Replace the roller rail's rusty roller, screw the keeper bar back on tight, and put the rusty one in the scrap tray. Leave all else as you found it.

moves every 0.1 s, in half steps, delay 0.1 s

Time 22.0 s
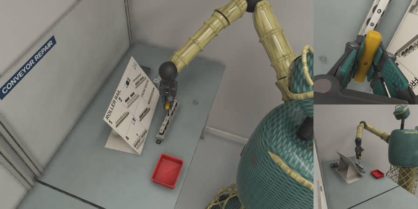C552 R508776472501600504400500510016e600670529

R500502500498400501500
R500502500498398501500
R500502500498398501500
R499502498500398500500
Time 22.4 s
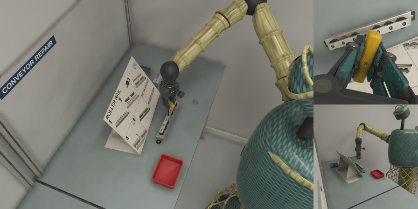C552 R508776472497600502429500430016e603679534

R499502498500398500500
R499502498498402501500
R500502500498412501500
R500500500498428501500
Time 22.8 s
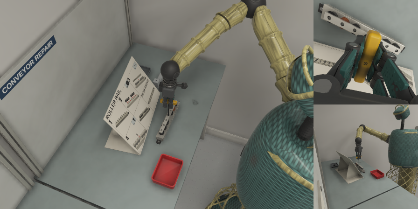C552 R508776472497600500496500400016e605684537

R499492498500464500500
R499486498500500500500
R499486498500530500500
R499492498502554499500
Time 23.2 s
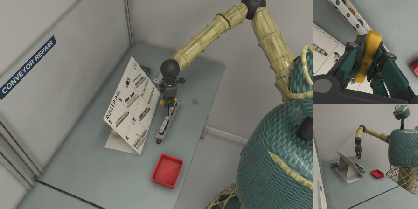C552 R508775472497600499515499401016e605684537

R500498500502574499500
R500500500502590499500
R502498499502598499500
R502498499500600500500
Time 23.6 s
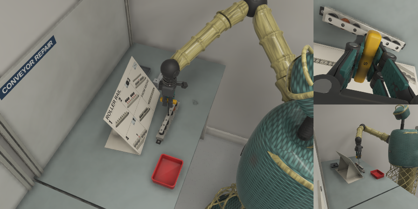C552 R508774472497600501464500407016e604680535

R499498498500602500500
R499500498500602500500
R497500499502602499500
R500500500502602499500
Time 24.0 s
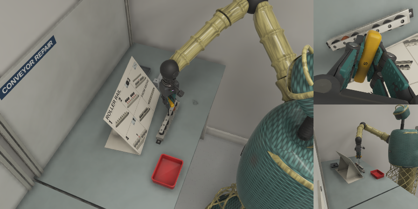C552 R508774472499600503405500468016e601671529

R500498500500602500500
R500498500500602500500
R500498500500602500500
R499498498500602500500
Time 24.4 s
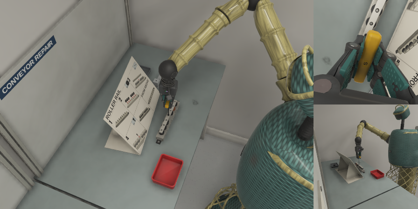C552 R508774472502600503410500544016e600664525

R499498498502600499500
R502500499502600499500
R500498500500602500500
R500498500500602500500
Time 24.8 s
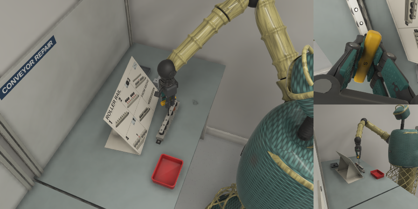C552 R508774472503600501467500594016e598656519

R500498500500602500500
R499500498500602500500
R499500498502602499500
R500498500502602499500
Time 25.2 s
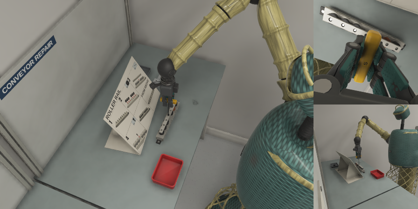C552 R508775472503600498544500590016e596647511

R500498500500602500500e487450445
R499498498500602500500
R499498498502600499500
R500498500502600499500
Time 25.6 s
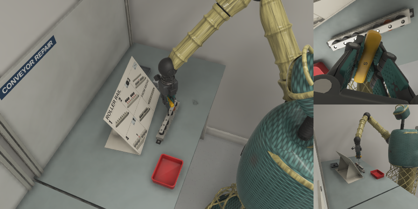C552 R508774472501600497595500532016e593637498

R500498500500594500500
R500498500500582500500e491476459
R500500500500550500500e497492486
R500502500500518500500
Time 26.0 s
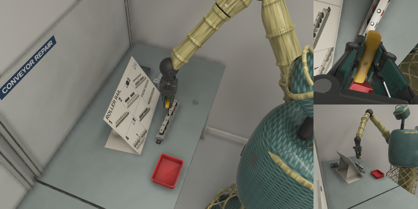C552 R508774472499600497596500472016e591631489

hold
hold
hold
R502500499
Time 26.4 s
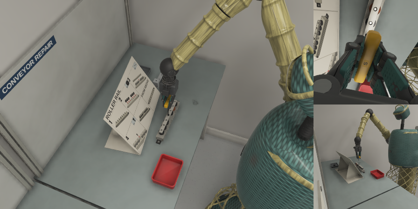C552 R508775472499600497593500464016e591631488

R502502499
R502502499
R502504499
R500508500
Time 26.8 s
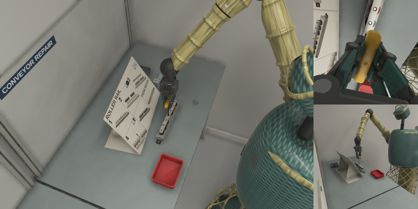C552 R508775472499600497593500464016e590631488

R500510500
hold
hold
R500502500500474500500
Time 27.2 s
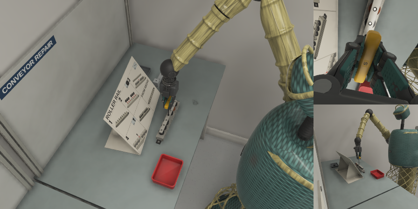C552 R508777472499600497593500464016e590632489

R499502498500446500500
R500502500499422498500
R500502500497404499500
R500502500498398501500
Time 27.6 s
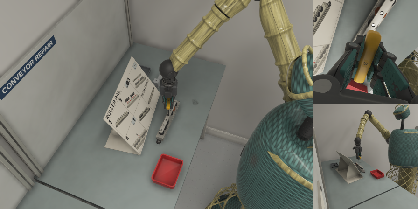C552 R508776472501600498600499510016e592639500

R500502500498396501500
R500502500498396501500
R500502500497396499500
R500502500497394499500e511548545
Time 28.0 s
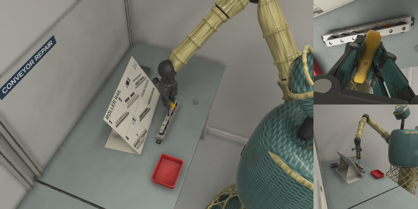C552 R508776472503600499563499578016e595650513

R500502500498396501500
R500502500498396501500
R500504500497396499500
R500504500497396499500
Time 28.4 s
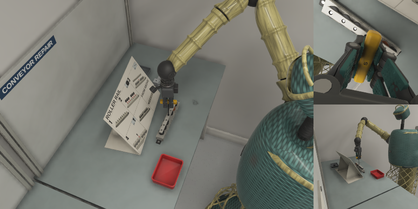C552 R508776472504600501487499599016e597660521

R501504497498396501500
R501504497498396501500
R501504497498396501500
R499504498499396498500
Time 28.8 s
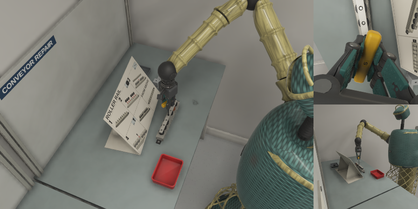C552 R508776472502600503420499560016e599668527

R500504500499396498500
R500504500497396499500
R502504499498396501500
R502504499498398501500
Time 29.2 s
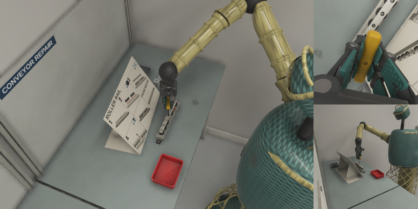C552 R508776472500600504401500485016e601675531

R499504498500400500500
R499504498500400500500
R499504498500400500500
R502504499498400501500
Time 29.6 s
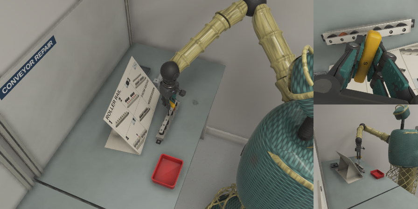C552 R508776472497600502440500420016e603681535

R502504499498402501500
R499504498500410500500
R499502498500420500500
R499496498500452500500
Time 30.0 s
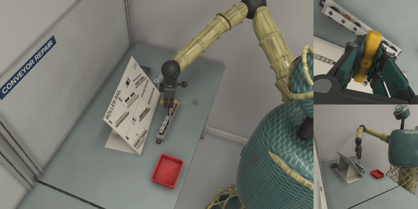C552 R508776472496600500499500400016e605685537

R499488498500490500500
R499486498500522500500
R501490497500546500500
R501496497500568500500
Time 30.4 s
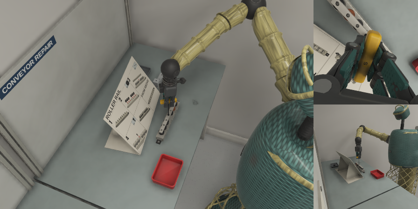C552 R508775472497600500512500401016e605685537

R499498498500586500500
R500500500500596500500
R500500500502600499500
R500498500502600499500
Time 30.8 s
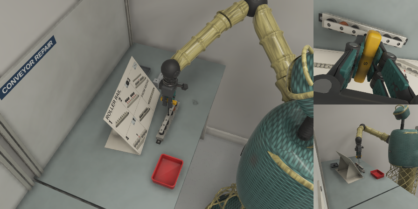C552 R508774472497600502444500417016e604677534

R497498499500600500500
R499500498500602500500
R500500500500602500500e490476485
R500498500500602500500
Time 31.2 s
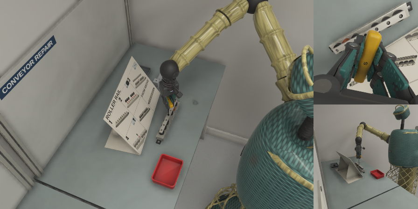C552 R508774472499600504402500480016e601671530

R500498500500602500500
R500500500502602499500
R499498498502602499500
R499498498500602500500
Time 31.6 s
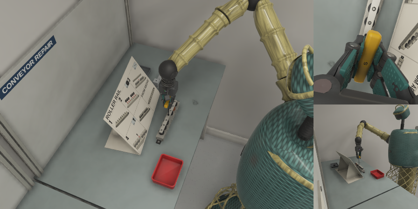C552 R508774472502600504417500555016e599664525

R500498500500602500500
R501500502500602500500
R500498500500602500500
R501498497500602500500
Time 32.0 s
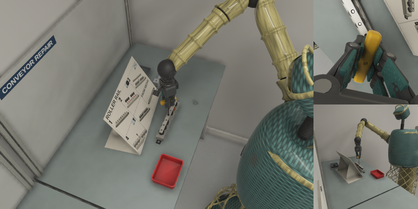C552 R508774472504600501481500598016e598657519

R500498500502602499500
R500500500502602499500e490454457
R499498498500600500500
R501498497500600500500
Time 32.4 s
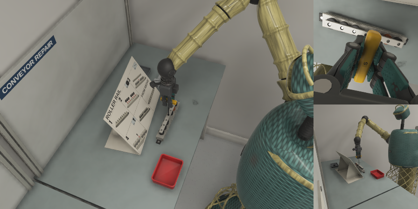C552 R508774472503600499548500588016e597650513

R502498499502602499500
R500498500502602499500e484448437
R499498498500602500500
R499500498500596500500
